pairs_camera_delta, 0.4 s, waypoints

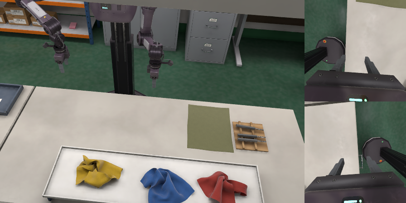R -538 -212 1746, -3 70 72, 9 -71 70, 70. L 13 -117 1702, -2 70 72, -9 71 -69, 60. Base. Camera 2130, 3 -69 -72

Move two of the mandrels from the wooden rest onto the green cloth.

R: position x=+4 y=+2 z=-1 rotation rx=+0.2 ry=+0.0 rz=+0.3 | L: position x=+4 y=+3 z=+0 rotation rx=+0.0 ry=+0.0 rz=+0.3 grip=+1 | base forward=+12 left=+49 turn_left=+0.0
